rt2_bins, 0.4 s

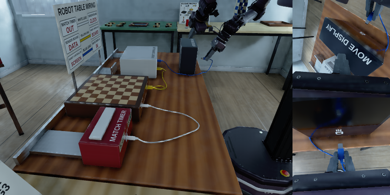R 423 -119 848, 50 1 -87, 2 -100 0, 14. L 537 -80 986, 25 -53 -81, -35 73 -59, 0. Base. Camera 630 1036 1216, 12 -86 -50, -99 -14 -1

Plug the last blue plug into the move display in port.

0 133 129 121 128 128 127 255 129 126 122 128 128 127 255 128 128 128
